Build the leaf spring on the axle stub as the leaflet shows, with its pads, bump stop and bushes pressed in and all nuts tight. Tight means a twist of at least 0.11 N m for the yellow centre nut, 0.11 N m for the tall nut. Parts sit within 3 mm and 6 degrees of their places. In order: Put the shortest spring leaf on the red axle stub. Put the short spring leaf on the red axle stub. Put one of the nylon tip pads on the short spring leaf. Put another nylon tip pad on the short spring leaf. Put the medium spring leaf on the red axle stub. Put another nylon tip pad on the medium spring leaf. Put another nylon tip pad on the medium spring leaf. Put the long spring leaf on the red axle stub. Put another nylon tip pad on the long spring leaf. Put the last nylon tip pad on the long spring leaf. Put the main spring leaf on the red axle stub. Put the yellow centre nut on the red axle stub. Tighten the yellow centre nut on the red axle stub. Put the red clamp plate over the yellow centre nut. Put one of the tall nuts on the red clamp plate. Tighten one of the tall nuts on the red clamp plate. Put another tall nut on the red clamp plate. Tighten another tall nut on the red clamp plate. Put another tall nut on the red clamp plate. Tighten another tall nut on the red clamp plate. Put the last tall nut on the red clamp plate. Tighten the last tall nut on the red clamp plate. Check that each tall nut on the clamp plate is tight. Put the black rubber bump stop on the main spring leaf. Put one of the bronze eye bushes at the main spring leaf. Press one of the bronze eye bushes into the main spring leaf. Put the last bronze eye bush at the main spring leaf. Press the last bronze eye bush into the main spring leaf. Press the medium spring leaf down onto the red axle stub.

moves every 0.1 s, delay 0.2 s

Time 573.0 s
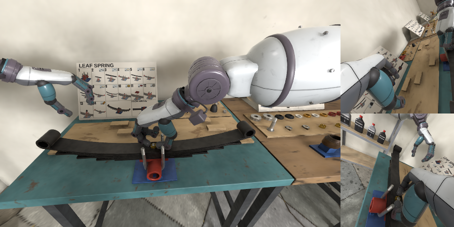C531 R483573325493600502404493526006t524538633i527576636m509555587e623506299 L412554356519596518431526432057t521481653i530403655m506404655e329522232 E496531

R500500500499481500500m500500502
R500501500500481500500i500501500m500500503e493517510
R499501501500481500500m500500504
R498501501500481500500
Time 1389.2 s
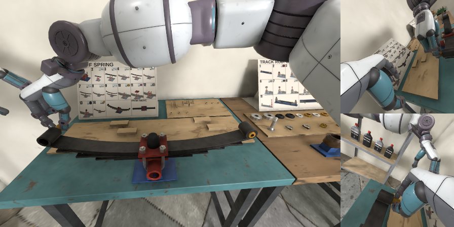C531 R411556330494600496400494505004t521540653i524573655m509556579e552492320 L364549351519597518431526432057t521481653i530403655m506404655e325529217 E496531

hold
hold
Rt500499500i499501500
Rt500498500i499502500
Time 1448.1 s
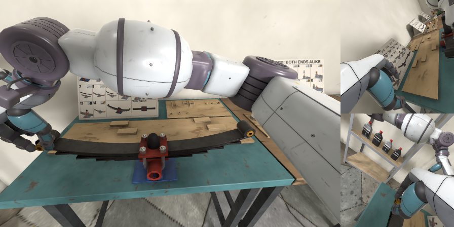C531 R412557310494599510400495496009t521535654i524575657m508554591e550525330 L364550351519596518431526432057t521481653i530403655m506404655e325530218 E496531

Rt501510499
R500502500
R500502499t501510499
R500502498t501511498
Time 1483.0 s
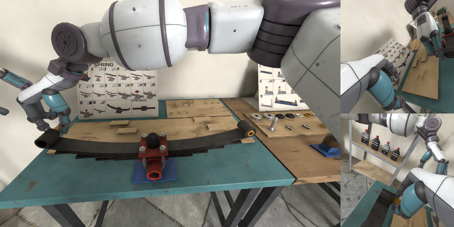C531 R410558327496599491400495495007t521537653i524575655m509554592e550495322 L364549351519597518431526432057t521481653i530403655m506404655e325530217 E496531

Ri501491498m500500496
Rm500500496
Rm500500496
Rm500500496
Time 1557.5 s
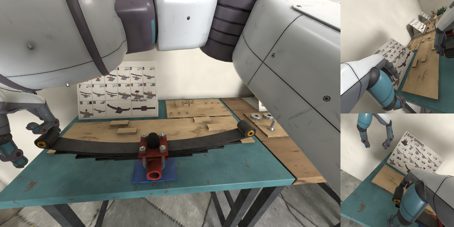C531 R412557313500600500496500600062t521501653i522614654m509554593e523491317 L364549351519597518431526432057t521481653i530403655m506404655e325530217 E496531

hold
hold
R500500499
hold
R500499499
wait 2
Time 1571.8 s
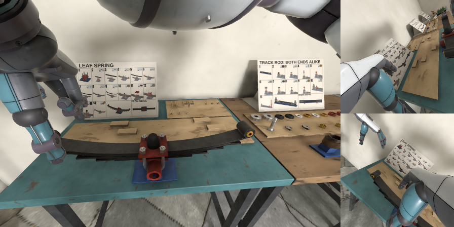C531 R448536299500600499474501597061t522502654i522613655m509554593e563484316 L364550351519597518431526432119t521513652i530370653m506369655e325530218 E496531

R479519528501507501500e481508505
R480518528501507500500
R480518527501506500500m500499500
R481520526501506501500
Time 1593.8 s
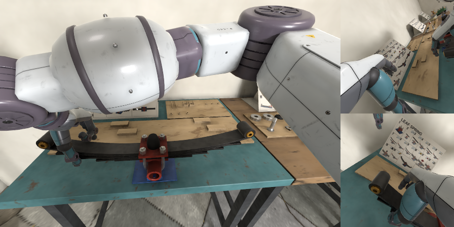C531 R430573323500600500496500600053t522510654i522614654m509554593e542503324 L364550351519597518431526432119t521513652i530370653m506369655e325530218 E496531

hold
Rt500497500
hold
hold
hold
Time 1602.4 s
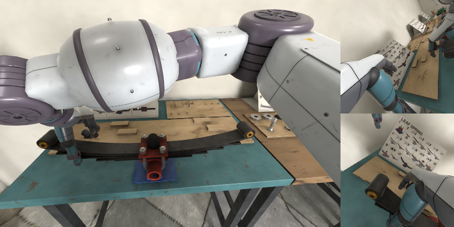C531 R430573326500600500495500600062t521501653i522614654m509554593e543504325 L364550351519596519431526432119t521513652i530370653m506369655e325530218 E496531

Rt501516501
hold
hold
hold
Rt501516500
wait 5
Rt501516501
hold
hold
hold
R500500502i500501500
R500499500t501512501i500504500
R500499497t501507502i500508500
R500499495t501501503e499495498
R500498493t501499502i500509499
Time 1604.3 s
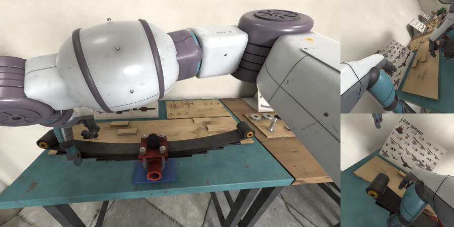C531 R430573326500600500496500600061t521503653i521616654m509554593e543504325 L364550351519596518431526432119t521513652i530370653m506369655e325530218 E496531

R500497492t501489499i500508498
R500493494t500484497
R500490497t499485496
R500484499i500503499
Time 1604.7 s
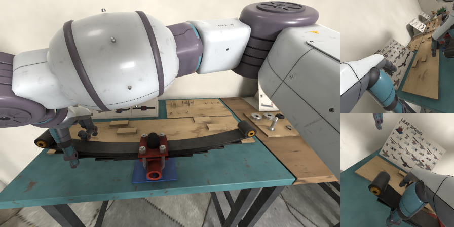C531 R430571322500600500496500600068t522502656i521628653m509554593e542501324 L364549351519597518431526432119t521513652i530370653m506369655e325529217 E496531

R500479499
R502473499t500498500e504485495
R503467498
R505463497500499500500
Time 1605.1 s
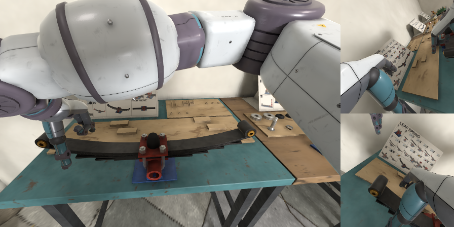C531 R430565322500600500496500600083t521487652i521627654m509554593e543498323 L364549351519597518431526432119t521513652i530370653m506369655e325529217 E496531

R508465495e511482493
R515467490500496500500
R523471484500494500500
R529473481500493500500
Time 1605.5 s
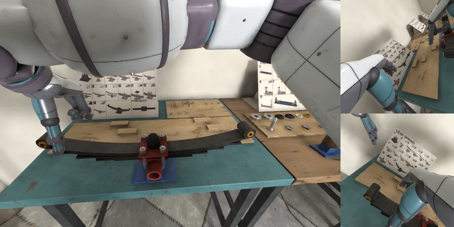C531 R432551321500600500495500600084t521486652i521628653m509554593e546492320 L364550351519596518431526432119t521513652i530370653m506369655e325530217 E496531

R530474481499493500500
R529476480499493499500e532489492
R530478480499493499500
R534483481500494499500
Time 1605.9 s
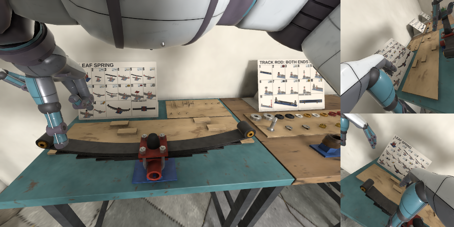C531 R443539313499600500486499599084t521486652i521628653m509554593e558487318 L364550351519596518431526432119t521513652i530370653m506369655e325530218 E496531

R539488484500494499500
R542492486499495499500e544503491
R543494487499495500500
R543495487499495500500
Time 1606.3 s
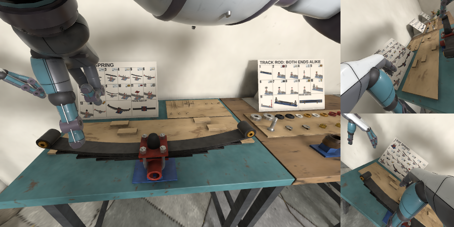C531 R457532305500600501476499597084t521486652i521628653m509554593e574485314 L364550351519596518431526432119t521513652i530370653m506369655e325530218 E496531

R543495487499495499500
R541496487499495499500e545508484
R538496487499495499500
R534497488499496499500
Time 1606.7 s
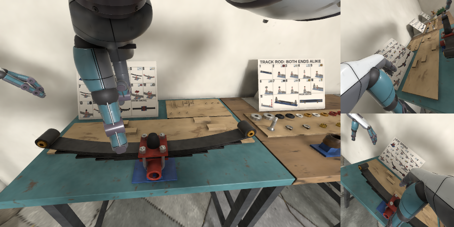C531 R475529299499600501469499595084t521486652i521628653m509554593e593488309 L364549351519596518431526432119t521513652i530370653m506369655e325530217 E496531

R530497490499496499500
R526498492499497499500
R523497493499497500500
R518498494
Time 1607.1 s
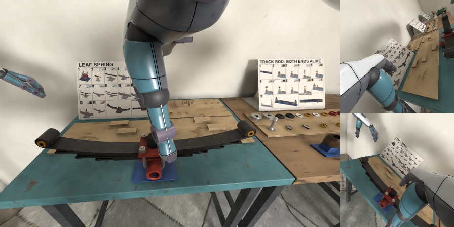C531 R490527294500600501463499593084t521486652i521628653m509554593e609491302 L364549351519596518431526432119t521513652i530370653m506369655e325530217 E496531

R513499496
R510499497500499499500e511501492
R508500497
R505500498
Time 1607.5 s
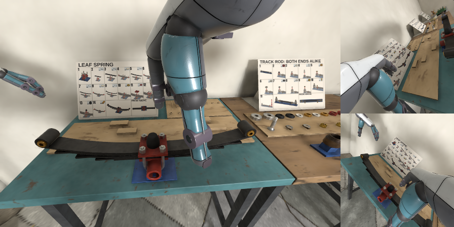C531 R497526292499600500460500592084t521486652i521628653m509554593e618495298 L364549351519596518431526432119t521513652i530370653m506369655e325530217 E496531

R502500499499499500500
hold
hold
hold
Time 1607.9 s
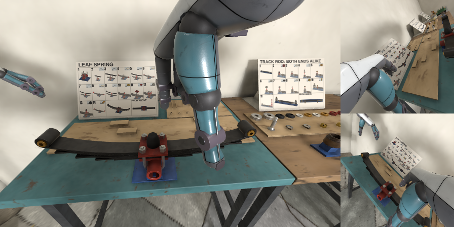C531 R500526291500600500459500591084t521486652i521628653m509554593e621495296 L364549351519596518431526432119t521513652i530370653m506369655e325529217 E496531

hold
hold
hold
hold
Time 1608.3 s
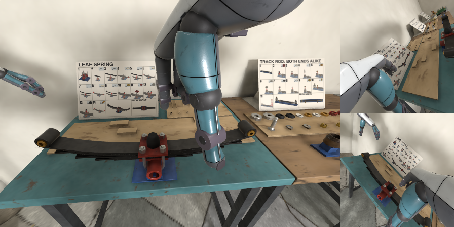C531 R500526291500600500459500591084t521486652i521628653m509554593e621495296 L364549351519597518431526432119t521513652i530370653m506369655e325529217 E496531

hold
hold
hold
hold
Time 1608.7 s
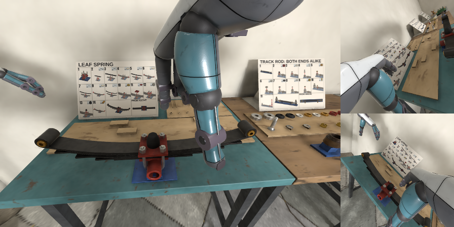C531 R500526291500600500459500591084t521486652i521628653m509554593e621495296 L364549351519597518431526432119t521513652i530370653m506369655e325529217 E496531

hold
hold
hold
hold
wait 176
done
